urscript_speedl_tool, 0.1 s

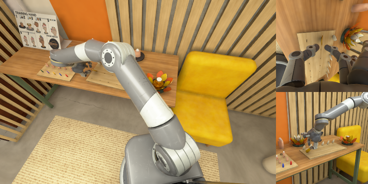R -363 670 666, 16 82 54, 24 -57 79, 15, tips 0 -21 176, 30 124 157, 0 18 178, -30 116 165. Base. Head -10 56. Camera 771, 0 83 56, 100 0 0

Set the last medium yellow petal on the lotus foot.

speedl(in_tool([-0.004, -0.003, 0.096, 0.00, 0.00, 0.00]), a=5)
rq_move(229)
set_thumb([0.000, 0.000, 0.000])
set_index([0.000, 0.000, 0.000])
set_middle([0.000, 0.000, 0.000])
set_ring([0.000, 0.000, 0.000])
set_base([0.000, 0.000, 0.00])
set_head([0.00, 0.00])
